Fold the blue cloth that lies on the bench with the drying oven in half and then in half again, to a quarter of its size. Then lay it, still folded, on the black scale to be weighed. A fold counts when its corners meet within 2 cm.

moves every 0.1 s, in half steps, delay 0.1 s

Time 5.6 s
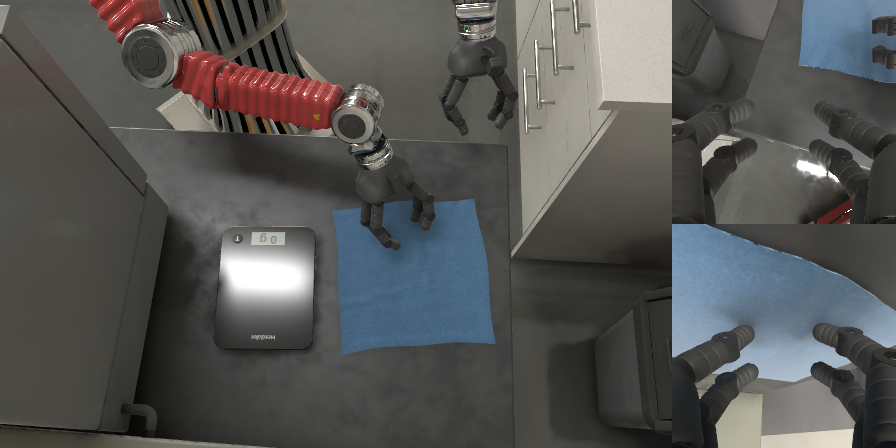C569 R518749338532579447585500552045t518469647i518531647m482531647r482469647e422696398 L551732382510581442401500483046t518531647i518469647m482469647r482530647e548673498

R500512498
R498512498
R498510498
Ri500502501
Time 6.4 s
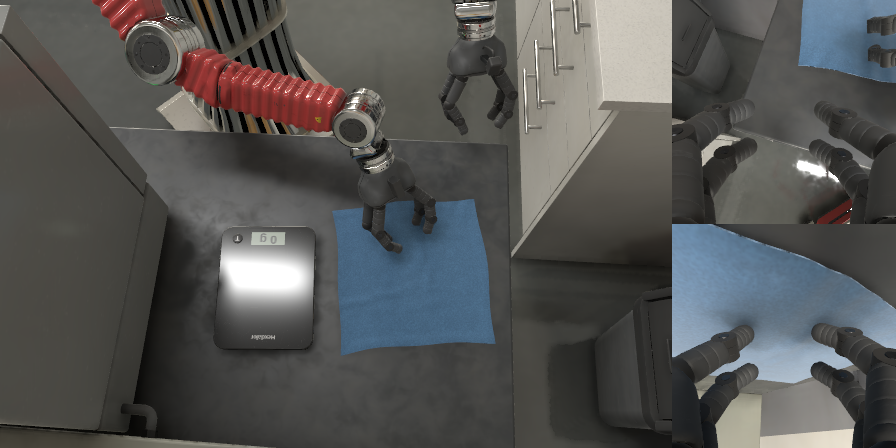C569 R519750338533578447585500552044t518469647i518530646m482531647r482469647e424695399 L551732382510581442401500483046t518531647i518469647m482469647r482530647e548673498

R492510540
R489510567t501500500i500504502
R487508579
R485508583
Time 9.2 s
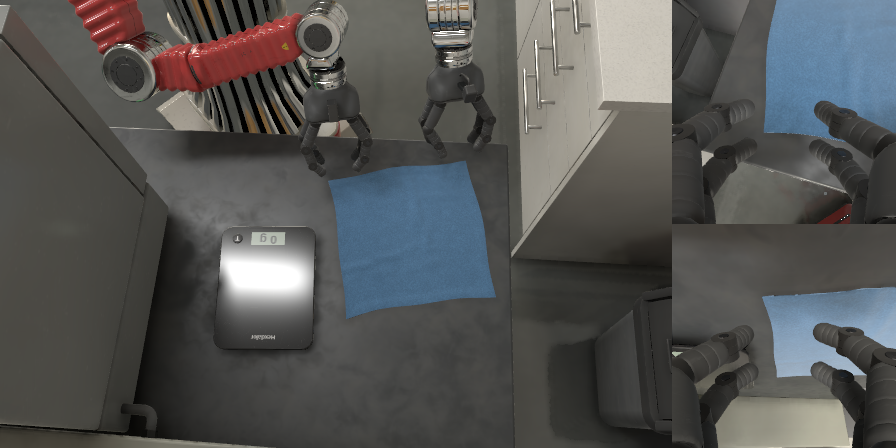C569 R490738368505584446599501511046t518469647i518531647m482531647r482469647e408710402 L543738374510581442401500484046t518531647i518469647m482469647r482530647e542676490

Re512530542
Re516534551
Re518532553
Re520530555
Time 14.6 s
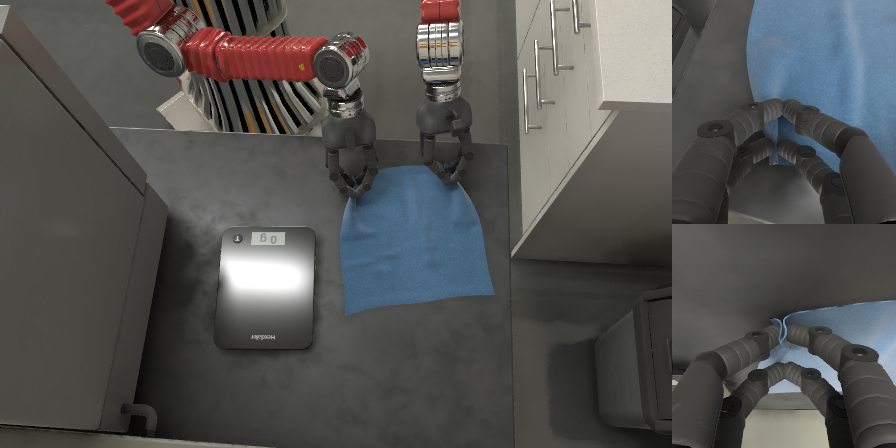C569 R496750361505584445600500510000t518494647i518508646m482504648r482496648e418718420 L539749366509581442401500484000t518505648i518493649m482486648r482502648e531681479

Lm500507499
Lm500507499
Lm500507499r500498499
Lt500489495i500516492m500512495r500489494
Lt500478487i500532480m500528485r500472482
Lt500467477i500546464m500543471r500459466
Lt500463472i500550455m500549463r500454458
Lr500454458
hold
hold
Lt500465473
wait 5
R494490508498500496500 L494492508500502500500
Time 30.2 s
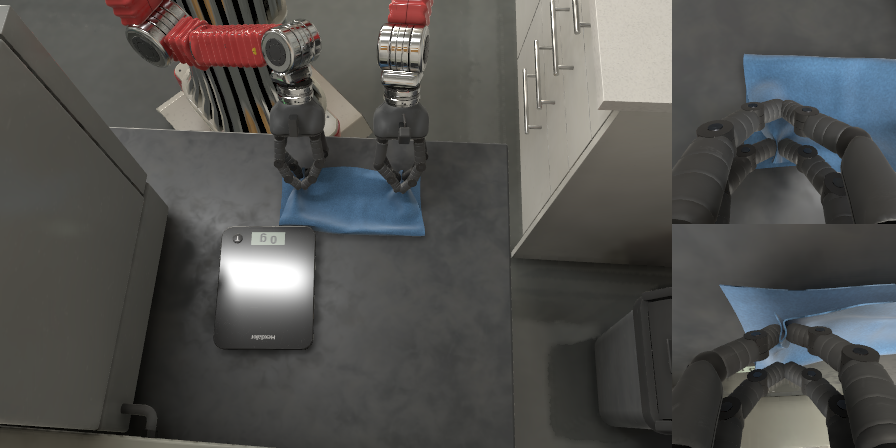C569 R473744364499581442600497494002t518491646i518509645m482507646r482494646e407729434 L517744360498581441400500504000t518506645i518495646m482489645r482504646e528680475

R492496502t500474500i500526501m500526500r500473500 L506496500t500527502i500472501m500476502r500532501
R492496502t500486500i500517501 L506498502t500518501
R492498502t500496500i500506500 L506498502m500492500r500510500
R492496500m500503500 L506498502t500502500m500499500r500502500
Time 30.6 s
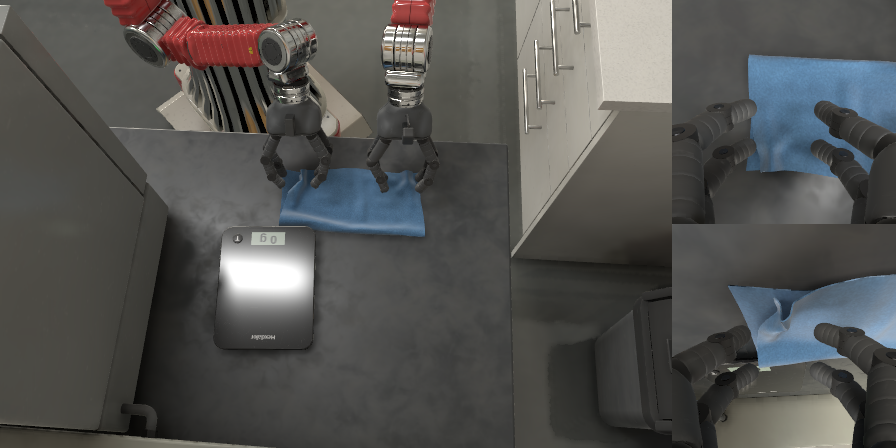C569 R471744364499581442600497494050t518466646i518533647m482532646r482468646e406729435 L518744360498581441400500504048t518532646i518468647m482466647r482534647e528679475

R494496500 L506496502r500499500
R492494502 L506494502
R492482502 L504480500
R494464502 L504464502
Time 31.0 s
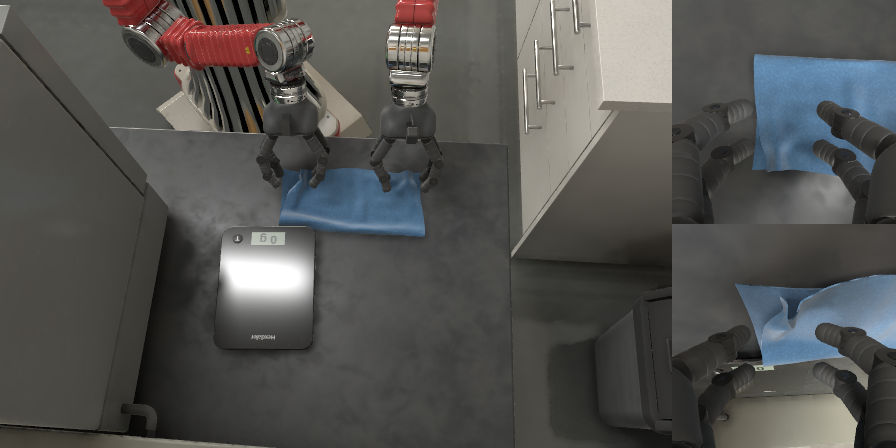C569 R470743364499581442600497494050t518467647i518533647m482533646r482467646e406730434 L520743360498581441400500504049t518533647i518467647m482467647r482533646e528679475

R506444502506500498500 L513448513
R522432505514498493500 L525442533
R544440506524496489500 L542446556
R556464510531496487500 L551460576
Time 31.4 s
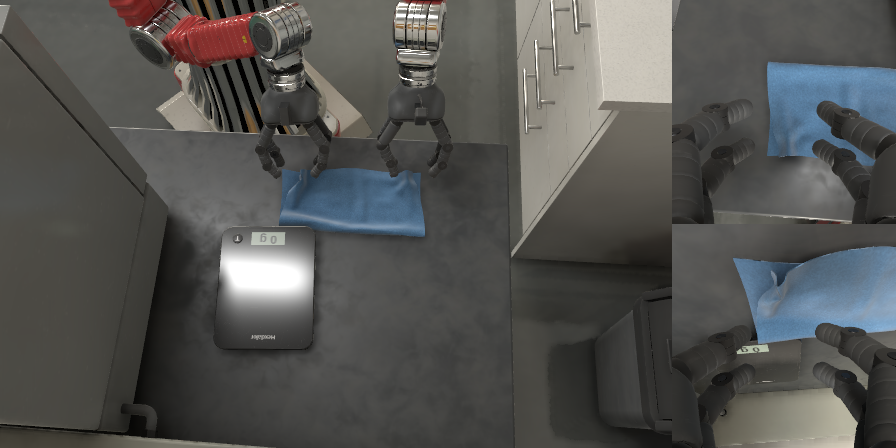C569 R473732365502585447600494495050t518467647i518533647m482533646r482467646e411727432 L523734365498581441400500504049t518533647i518467647m482467647r482533647e534675479

R560482510535496485500 L558464584
R558494510533496483500 L558464584
R556500508533496483500 L557464582
R552504508531496483500 L560464584
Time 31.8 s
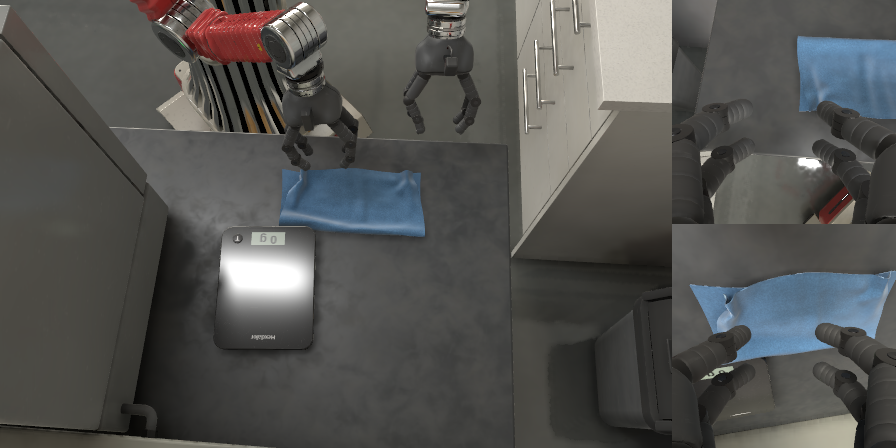C569 R486730367514594470599484495050t518467647i518533647m482533646r482467646e424719429 L535726382498580441400500504049t518533647i518467647m482467647r482533647e547671495

R542506508525496487500 L561466582
R530508507520496489500 L557466576
R514504503 L545474562
L532482545
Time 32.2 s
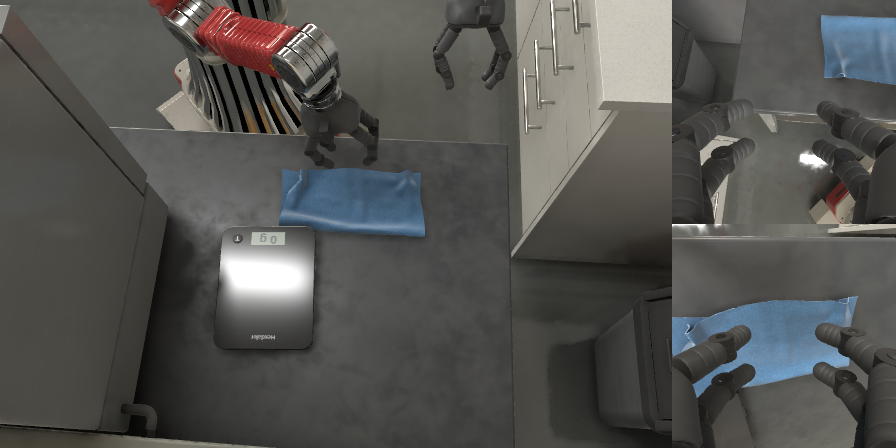C569 R495732369523597487597476494050t518467647i518533647m482533646r482467646e430714428 L548720398498581441400500504049t518533647i518467647m482467647r482533647e555668513

L517490523
R498496500500500500500 L506494508
hold
hold
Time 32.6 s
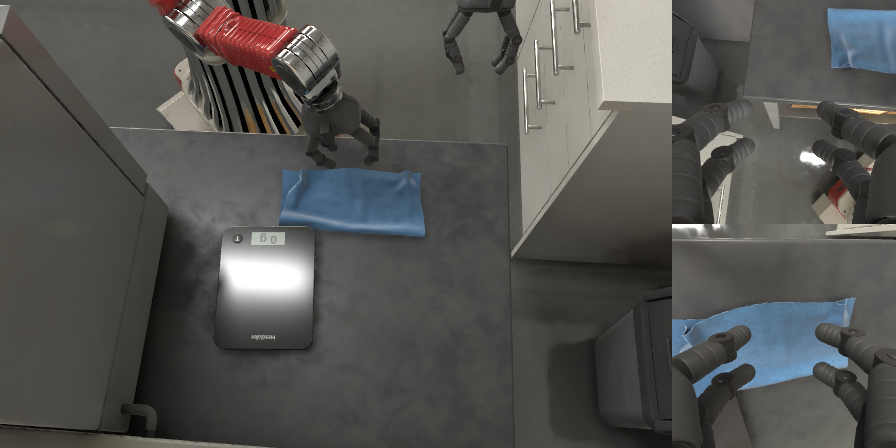C569 R495732369523597488597476494050t518467647i518533647m482533646r482467646e431713428 L551718402497581441400500504049t518533647i518467647m482467647r482533647e557666519

R500502500
R499524484504500508500
R499550466509498518500
R500564456511498522500
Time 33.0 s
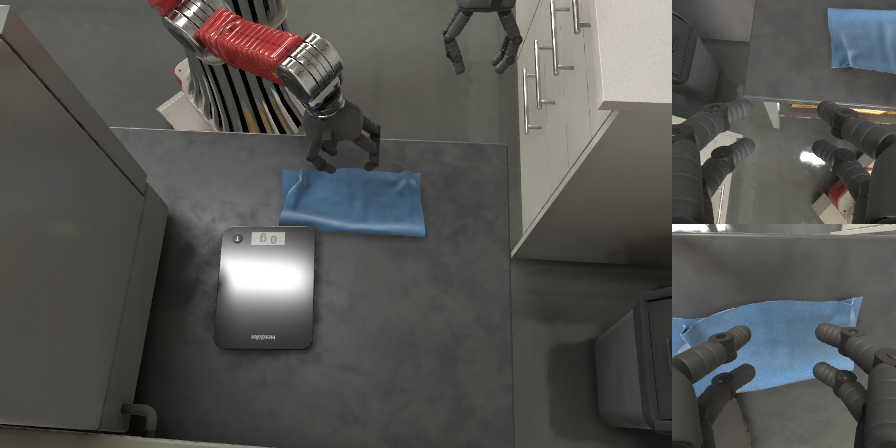C569 R495736366519598490598480493050t518467647i518533647m482533646r482467646e431713426 L551718402498581441400500504049t518533647i518467647m482467647r482533647e557666519

R498566456511498522500
R498558462509498518500
R497548468507498514500
R497538478504498510500
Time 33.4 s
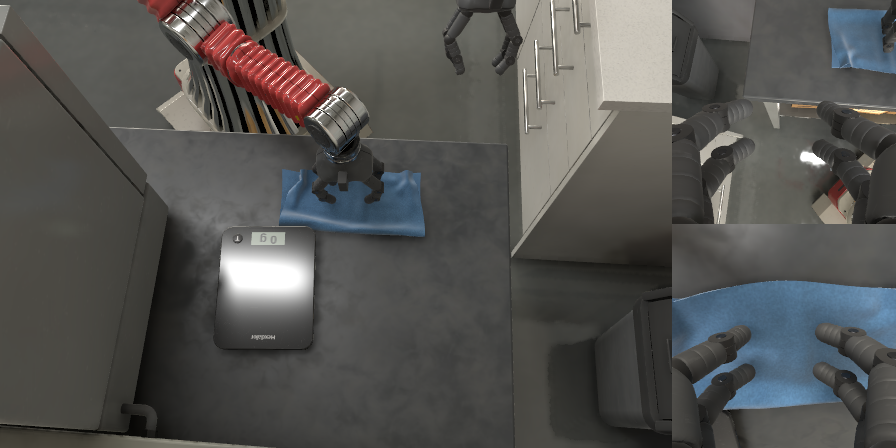C569 R495750358504600498600495494050t518467647i518533647m482533646r482467646e433704417 L551718402498581441400500504049t518533647i518467647m482467647r482533647e557666519

R497528486502498506500
R498524494502500504500r500500501
R496520498
R494518498500500500500
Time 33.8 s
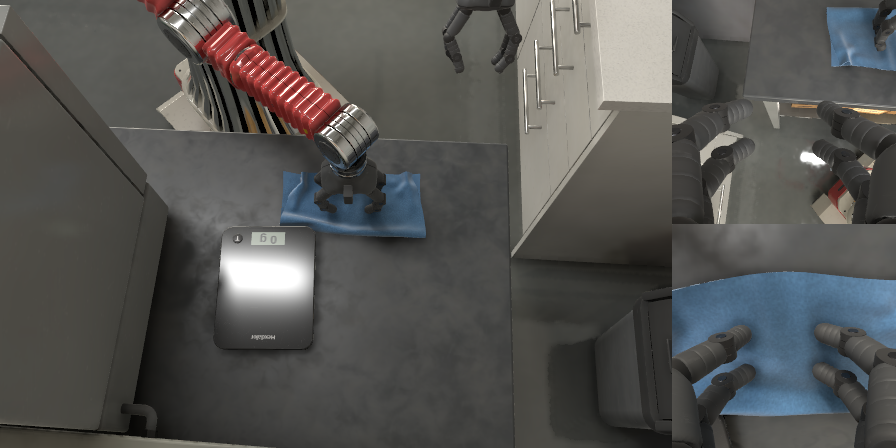C569 R495752355500600500600500495049t518467646i518532646m482532646r482467646e435697411 L551718402498581441400500504049t518533647i518467647m482467647r482533647e557666519

R494516500i500502501
Rm500502501
hold
Ri500502501
hold
Rt500501500i500500501m500499501r500501501
R496514502t500505501i500496501m500496501r500504501
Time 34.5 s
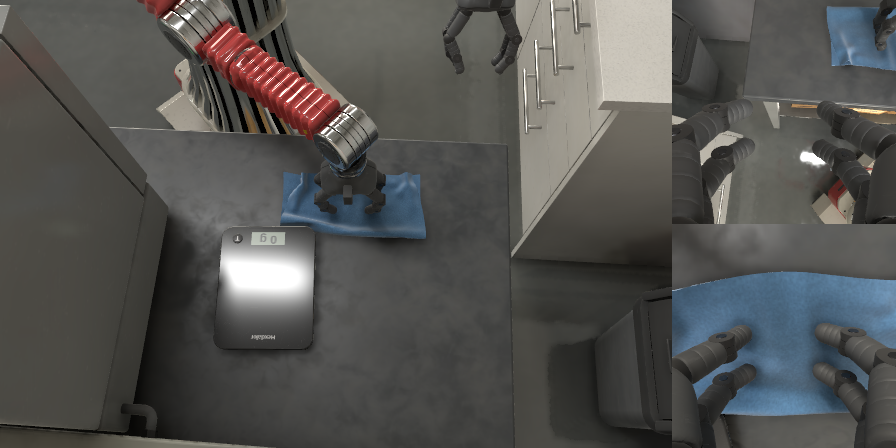C569 R495752355500600500600500495049t518468646i518532646m482532646r482468646e435697412 L551718402498581441400500504049t518533647i518467647m482467647r482533647e557666519

Rt500505500m500495500
Rt500505500i500495500m500495500r500505500
Rt500505500i500495500m500495500r500505500
Rt500505500i500495500m500495500r500505500
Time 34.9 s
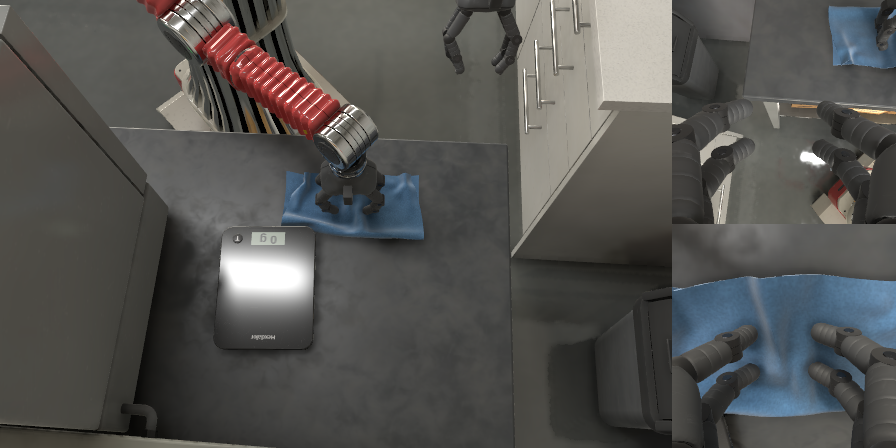C569 R495752355500600500600500495039t518473646i518528646m482528646r482472646e435698412 L551718402498581441400500504049t518533647i518467647m482467647r482533647e557666519

Rt500505500i500496500m500495500r500504500
Rt500505500i500496500m500495500r500504500
R496512502t500504500i500496500m500495500r500504500
Rt500504500m500496500r500504500
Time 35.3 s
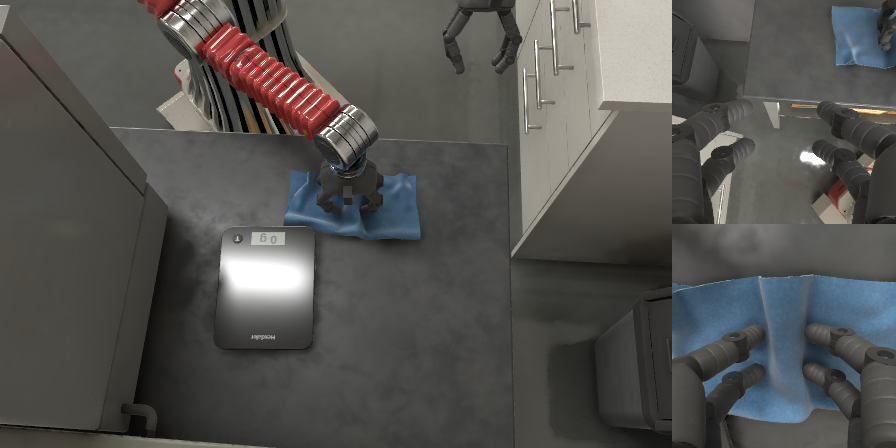C569 R495752355500600500600500495027t518480646i518523646m482522646r482477646e435697412 L551718402498581441400500504049t518533647i518467647m482467647r482533647e557666519

R496514502t500504501i500496501m500496501r500504501
Rm500496501
Rt500504501i500496501m500496501r500504501
Rt500504500i500496500m500495500r500505500
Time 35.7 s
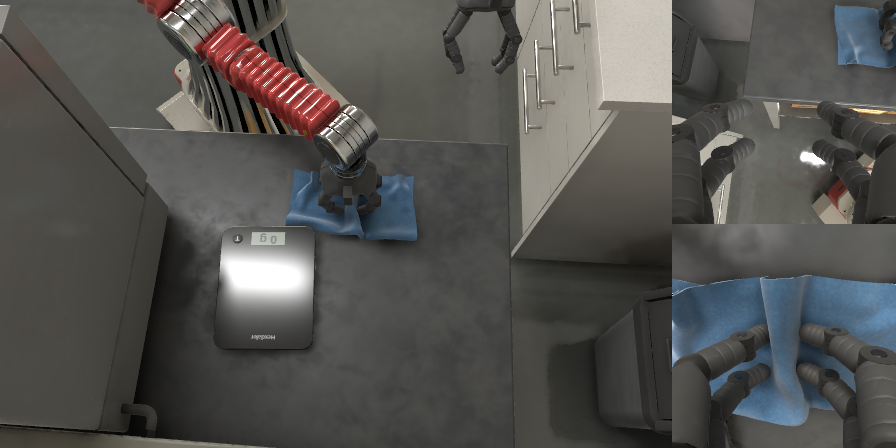C569 R495752355500600500600500495019t518484646i518519646m482518647r482480646e435697411 L551718402498581441400500504049t518533647i518467647m482467647r482533647e557666519

Rt500505500i500495500m500495500r500505500
Rt500504500i500496500m500495500r500504500
Rt500504500i500496500m500496500r500504500
Rt500503501i500496501m500496501r500504501
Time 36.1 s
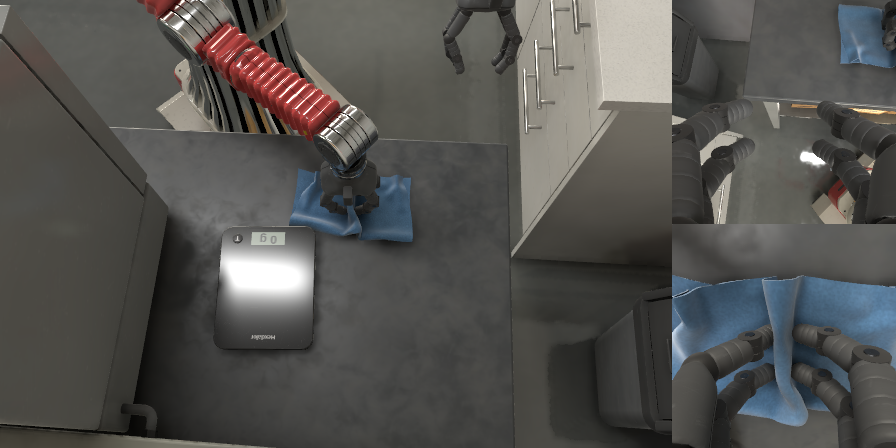C569 R495752355501600500600499495007t518490646i518514646m482512646r482486646e435697411 L551718402498581441400500504049t518533647i518467647m482467647r482533647e557666519

Rt500503501i500497501m500496501
Rt500503501i500497501m500496501r500504501
Rt500504500i500495500m500495500r500505500
Rt500503500m500494500r500505500
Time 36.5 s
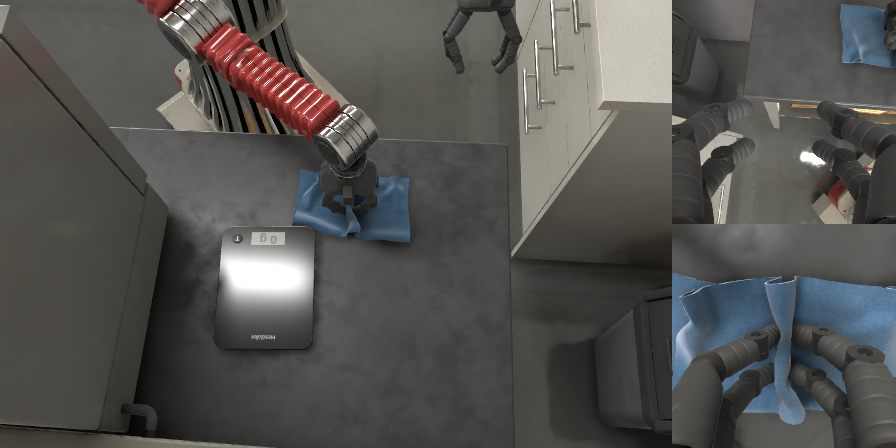C569 R495752355501600500600499495001t518494647i518511647m482508647r482490647e435697411 L551718402498581441400500504049t518533647i518467647m482467647r482533647e557666519

Rt500500499i500499500m500494500r500506500
R494514504t500507496i500489495m500489495r500511495
Rt500521488i500470483m500471481r500530482
Rt500532479i500457468m500457465r500544466
Rt500535475i500453462m500453460r500547461
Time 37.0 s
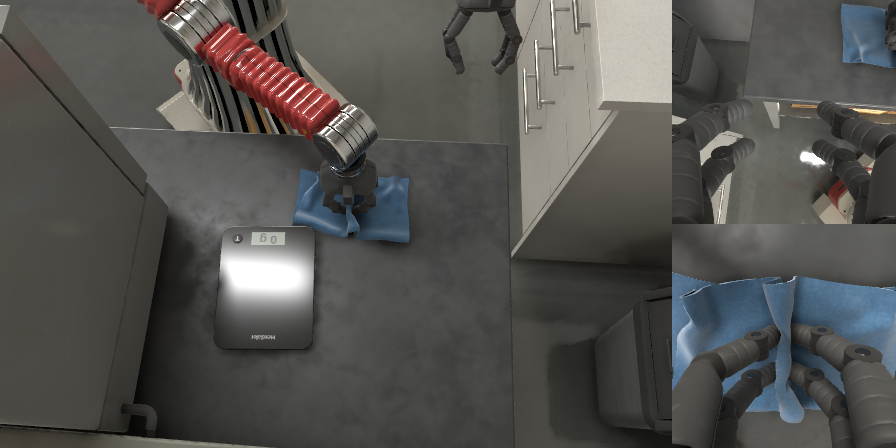C569 R495752355501600499600499495000t518495646i518510646m482506646r482491646e435698412 L551718402498581441400500504049t518533647i518467647m482467647r482533647e557666519

hold
R496514504m500454461
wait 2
R494494504502500498500
R494474504502500494500
R496444502498498490500
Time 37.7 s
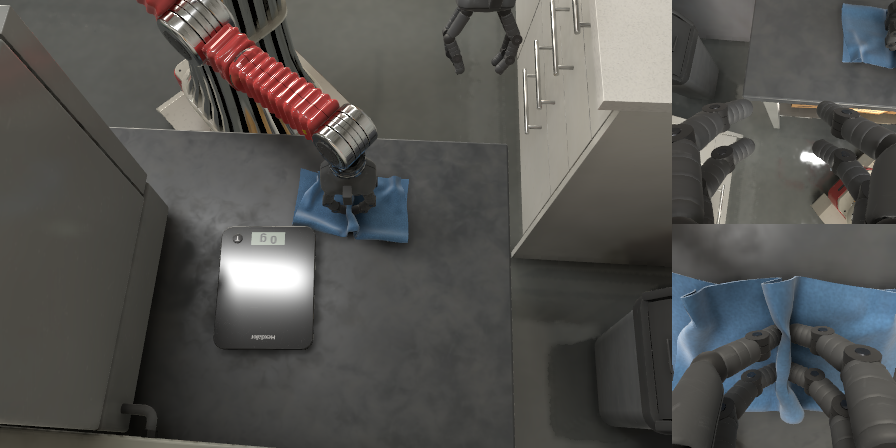C569 R494752355501600500600499495000t518495646i518510646m482506646r482491646e435698412 L551718402498581441400500504049t518533647i518467647m482467647r482533647e557666519

R498422502495494486500
R498414502495490486500
R498416498494484488500
R502424496490476490500
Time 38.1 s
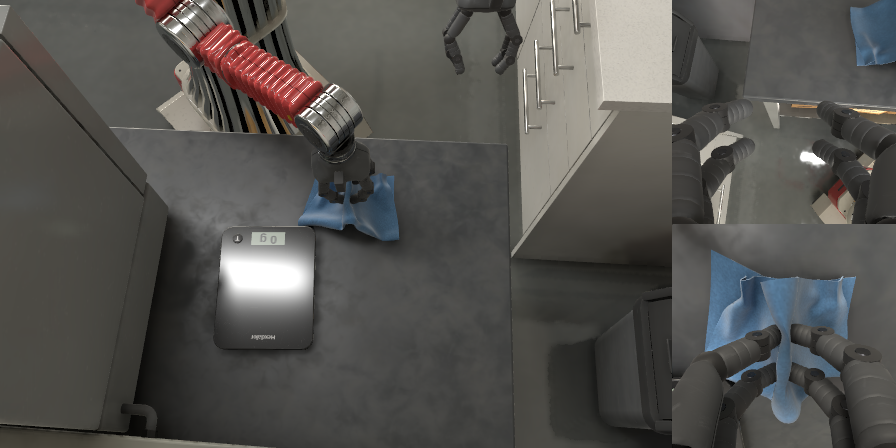C569 R494738355510599498599490499000t518495646i518510646m482506646r482491646e433701413 L551718402497581441400500504049t518533647i518467647m482467647r482533647e557666519

R504434494486470491500
R506448492484466493500
R506464492484464497500
R506476490484464501500
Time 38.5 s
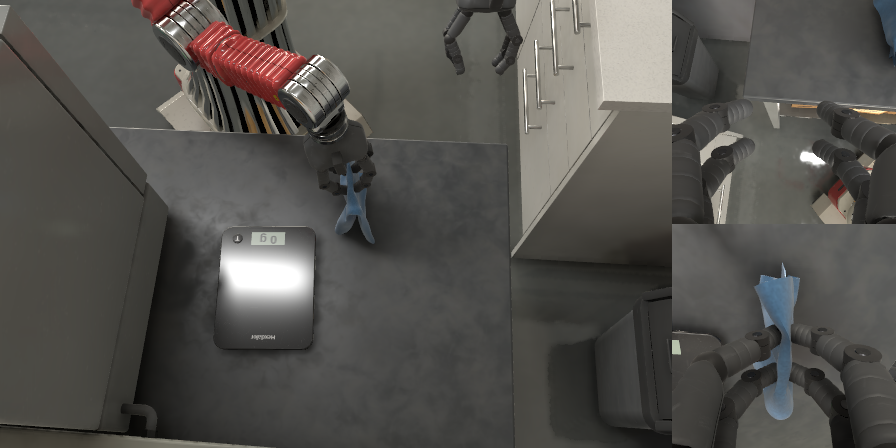C569 R495724353518598490596485524000t518495646i518510646m482506646r482491646e431701410 L551718402498581441400500504049t518533647i518467647m482467647r482533647e557666519

R506486490486464503500
R505490488486464505500
R503492488486464507500
R504492490486464509500
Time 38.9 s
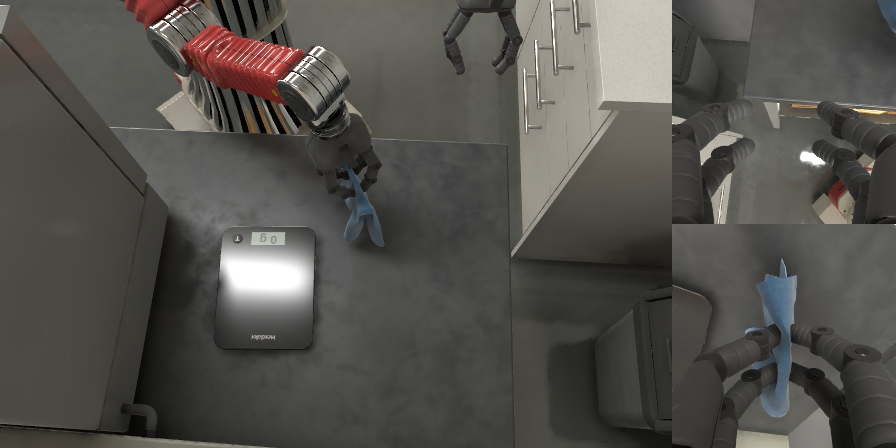C569 R497721351519597485588490547000t519495646i518510646m482506646r482491646e430700408 L551718402498581441400500504049t518533647i518467647m482467647r482533647e557666519

R504492490486466509500
R505492488486466511500
R503494488486466511500
R503494486487466513500
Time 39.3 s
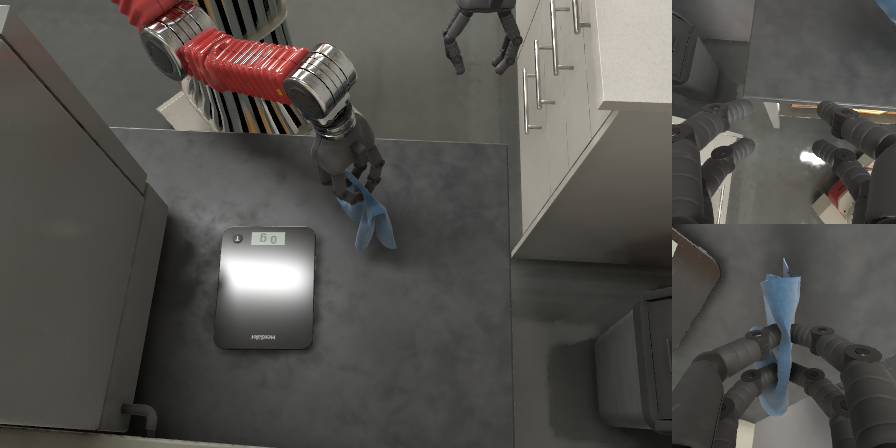C569 R498720348517597480573501568000t519495646i518510646m482506646r482491646e429697404 L551718402498581441400500504049t518533647i518467647m482467647r482533647e557666519

R503494486487466513500
R503494486489466512500
R503496484489466514500
R503494482487466515500i500454463
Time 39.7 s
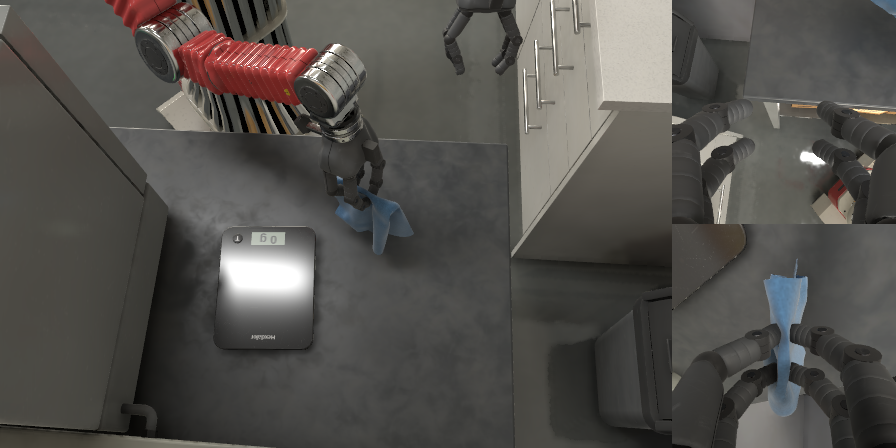C569 R499720344513596475550516585000t519495646i518510646m482506646r482491646e428693400 L551718402498581441400500504049t518533647i518467647m482467647r482533647e557666519

R503496482487466515500
R503498480489468514500
R503500478489470516500
R501502476487470519500
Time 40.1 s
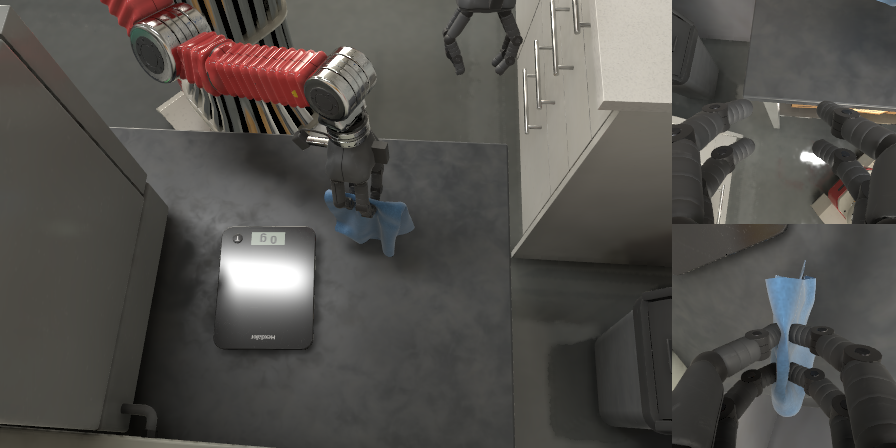C569 R500720340509595469529527592000t519494646i518509646m482506646r482491646e428690398 L551718402498581441400500504049t518533647i518467647m482467647r482533647e557666519

R501504476485470519500
R501514486487474519500
R504526502487480517500
R505538530490490510500e501534522
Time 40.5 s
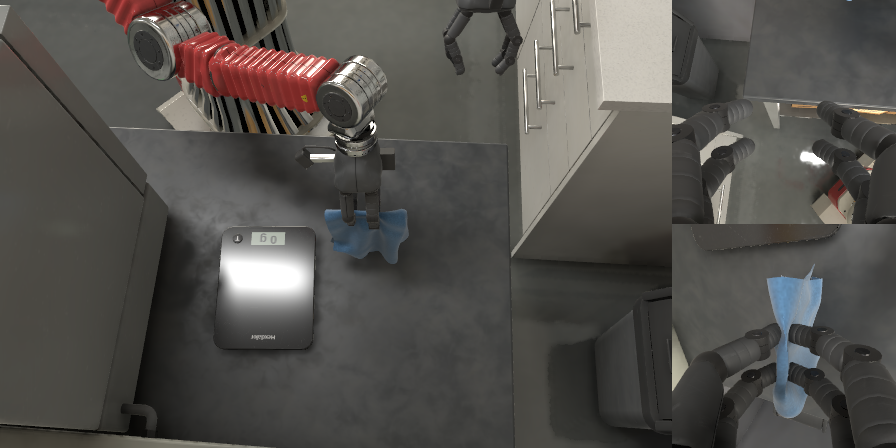C569 R500722335502592461503539592000t519494646i518509646m482506646r482491646e429687397 L551718402498581441400500504049t518533647i518467647m482467647r482533647e557666519

R504546556494498504500
R505548566496500502500
R503550566496500500500
R505550568
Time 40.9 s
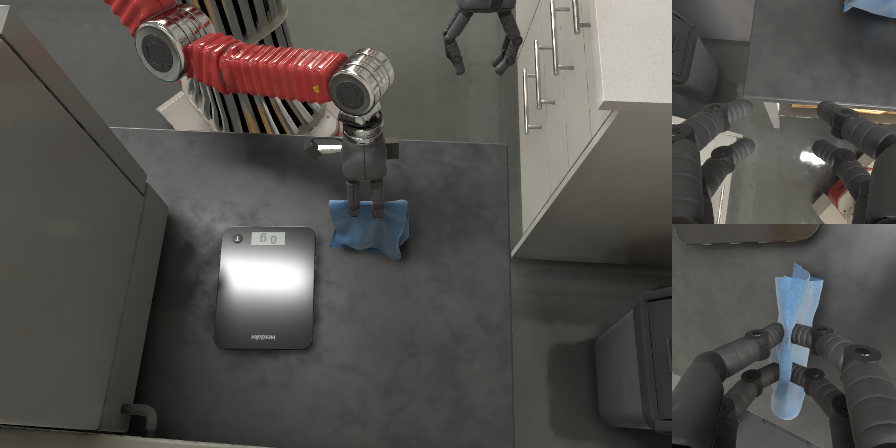C569 R501733346500590457499543590000t519494646i518509646m482506646r482491646e427698404 L551718402497581441400500504049t518533647i518467647m482467647r482533647e557666519

R505550570498500500500
R505544570
R505540570498500500500
R505532564
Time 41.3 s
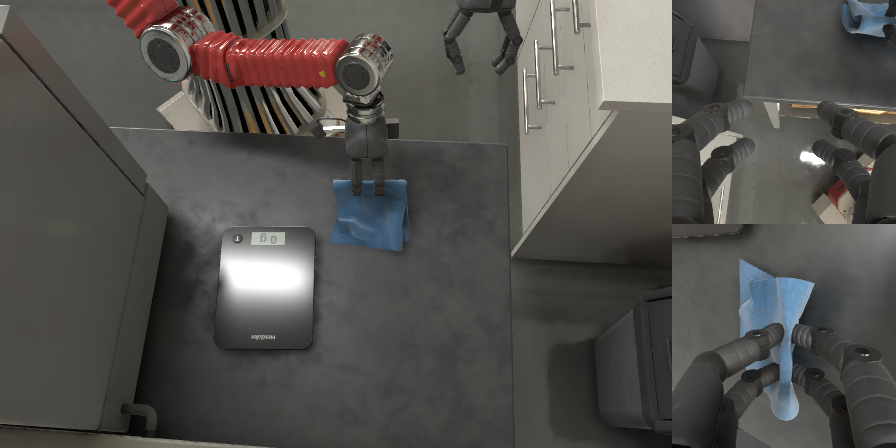C569 R502743360500590456499544590000t519494646i518509646m482506646r482491646e425707411 L551718402497581441400500504049t518533647i518467647m482467647r482533647e557666519

R504524558
R502514544500500502500
R501508530
R501502514
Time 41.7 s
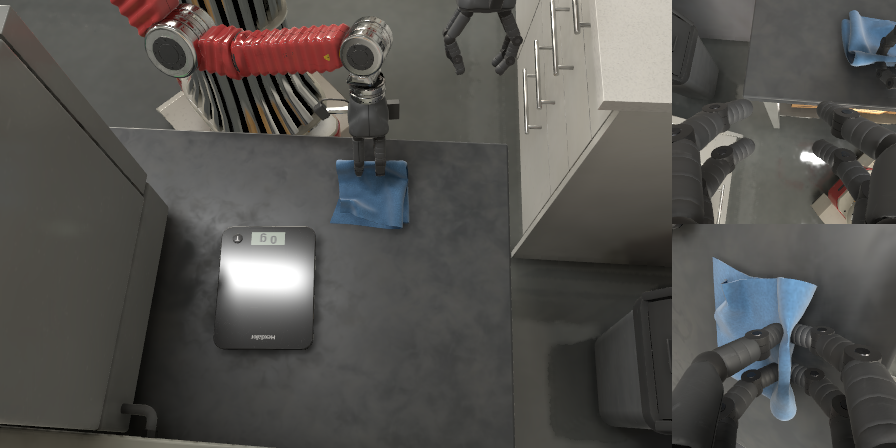C569 R503748371500589455499545589000t519494646i518509646m482506646r482491646e425710415 L551718402497581441400500504049t518533647i518467647m482467647r482533647e557666519

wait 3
Rt499531479i500458469m500458467r500543467
Rt499514490i500476486m500478485r500524485
Rt499492499i500502498m500505498r500498498
Rt499484500i500513500m500516500r500487500
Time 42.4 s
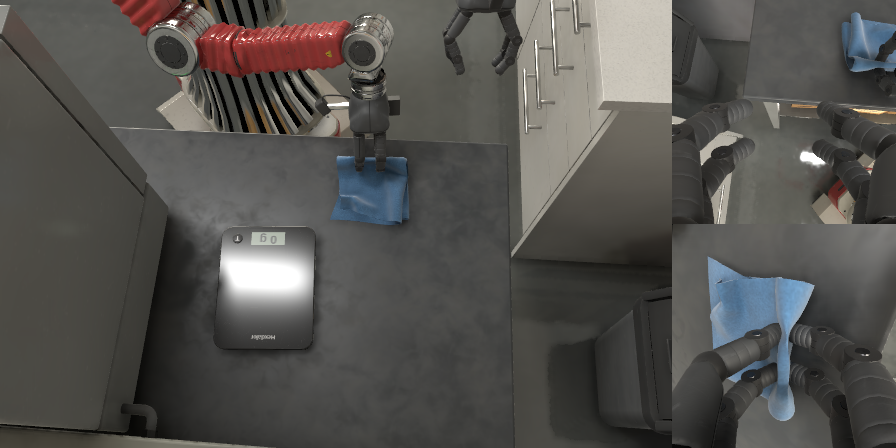C569 R504749372500589455499545589000t519494646i518509646m482506646r482491647e425710415 L551718402497581441400500504049t518533647i518467647m482467647r482533647e557666519

Rt499484501i500516501m500517501r500484501
Rt500489501i500513502m500514502
Rt500497500i500504501m500505501r500495500
Rt500501500m500500501r500501500
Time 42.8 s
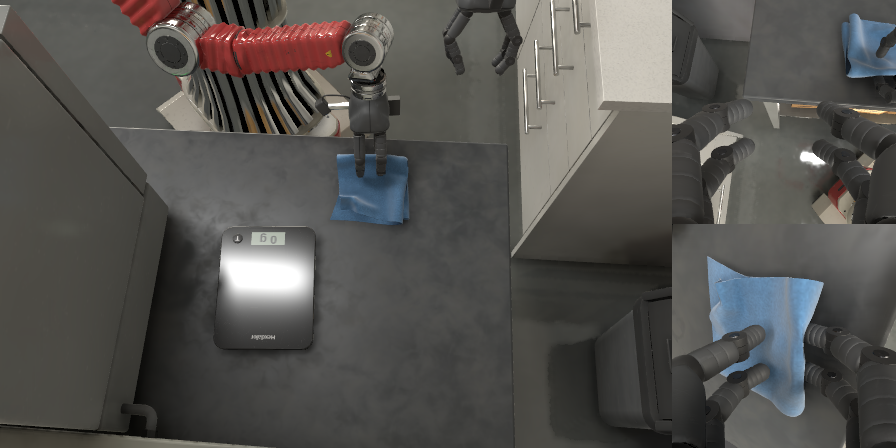C569 R504749372500589455499545589029t518477646i518522646m482522646r482478646e425710415 L551718402497581441400500504049t518533647i518467647m482467647r482533647e557666519

Rm500499500r500502500
R498494502r500501500
R498492502
R498490500
R498490500
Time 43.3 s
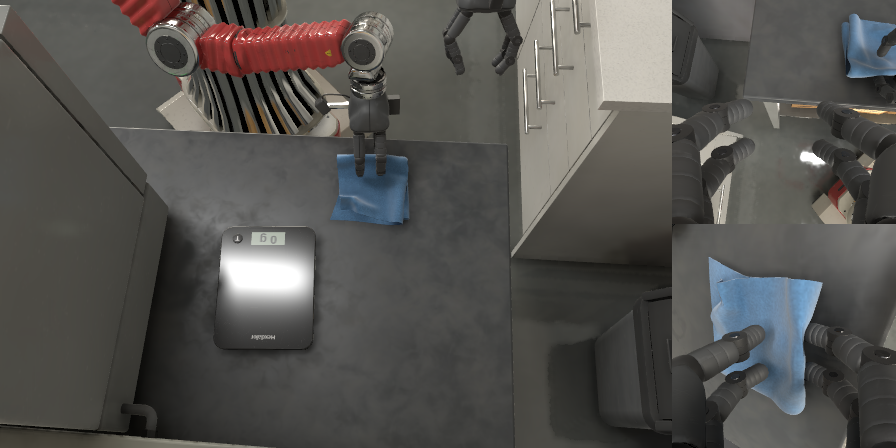C569 R504748372500589455499545589028t518478646i518522646m482522647r482478646e425710415 L551718402498581441400500504049t518533647i518467647m482467647r482533647e557666519

R500488500
R500484502
R498478502
R498466502
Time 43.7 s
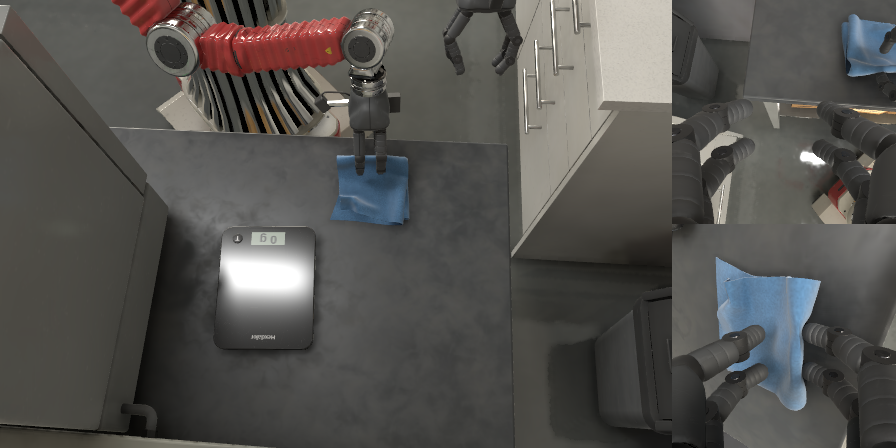C569 R504745372500589455499545589028t518478646i518522646m482522647r482478646e425710415 L551718402497581441400500504049t518533647i518467647m482467647r482533647e557666519

R498452500500502498500
R498452494504506492500
R493466486507514486500
R491478480511522480500
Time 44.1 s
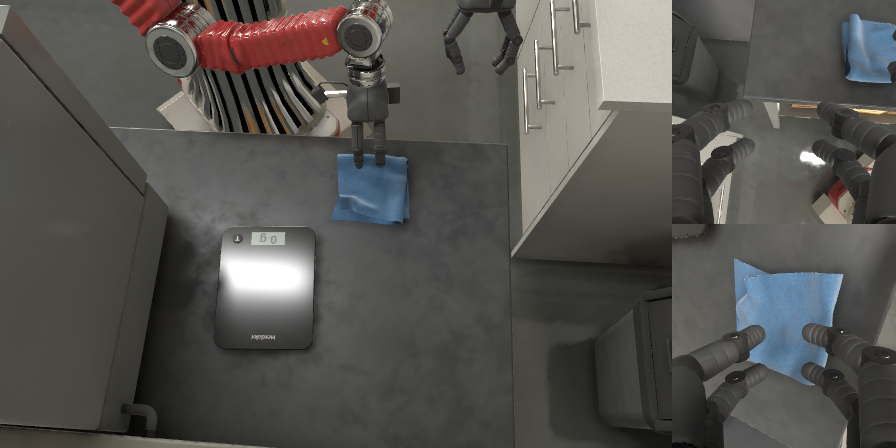C569 R503737371502590457503543590028t518478646i518522646m482522647r482478646e426708413 L551718402497581441400500504049t518533647i518467647m482467647r482533647e557666519

R489486478513524475500
R491490476513524475500
R491492476513524475500
R491494476511522476500
